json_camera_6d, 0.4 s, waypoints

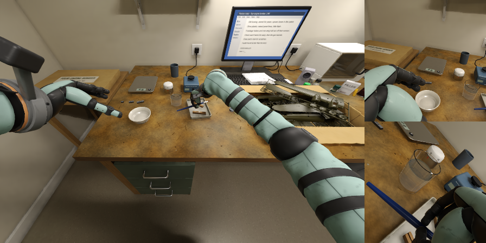R 59 -78 619, -8 72 69, -35 -67 65, 0, tips 15 29 90, 16 46 92, 5 38 54. L -162 -43 273, 59 14 80, 62 56 -55, 81, tips 13 10 103, 18 -89 104, 3 -89 105. Camera 450, 0 -69 -72
{"right": {"position": [0.059, -0.078, 0.619], "rotation": [-0.932, 0.188, -0.309, -0.352, -0.669, 0.654], "gripper": 0.000, "thumb": [0.015, 0.029, 0.090], "index": [0.016, 0.046, 0.092], "middle": [0.005, 0.038, 0.054]}, "left": {"position": [-0.162, -0.043, 0.273], "rotation": [0.521, -0.817, -0.247, 0.617, 0.561, -0.553], "gripper": 0.081, "thumb": [0.013, 0.010, 0.103], "index": [0.018, -0.089, 0.104], "middle": [0.003, -0.089, 0.105]}}

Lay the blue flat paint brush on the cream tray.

{"right": {"position": [0.088, -0.083, 0.657], "rotation": [-0.987, 0.038, -0.156, -0.137, -0.710, 0.691], "gripper": 0.000, "thumb": [0.015, 0.033, 0.089], "index": [0.016, 0.042, 0.089], "middle": [0.005, 0.038, 0.054]}, "left": {"position": [-0.162, -0.043, 0.273], "rotation": [0.522, -0.817, -0.247, 0.617, 0.561, -0.553], "gripper": 0.081, "thumb": [0.013, 0.010, 0.103], "index": [0.018, -0.089, 0.104], "middle": [0.003, -0.089, 0.105]}}
